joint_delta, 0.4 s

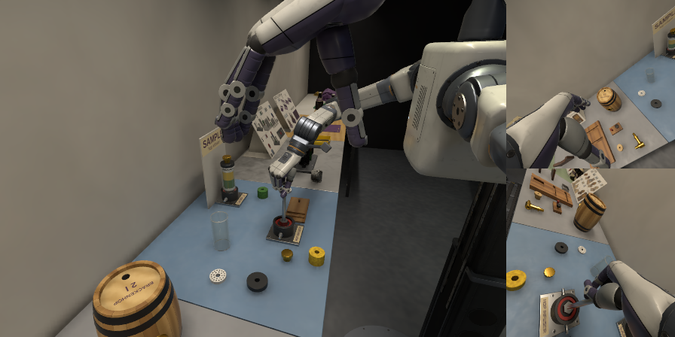R joints 61 36 -85 116 45 -57 33, 455 -6 169, 0 1 -100, 62 78 0, 0, tips 30 63 112, 18 44 121, 7 45 63, -10 42 57, -22 42 51. L joints -9 78 67 119 92 -112 19, 332 470 532, 0 0 -100, -100 0 0, 96, tips 15 12 123, 21 -106 124, 4 -106 125, -13 -107 122, -28 -104 102. Torso joints 874. Base. Camera 283 722 608, 32 -85 -42, -94 -34 -4

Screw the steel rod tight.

R500500500500501500500519t487460512i497528505m500499506r500498509l501498504 B500500500
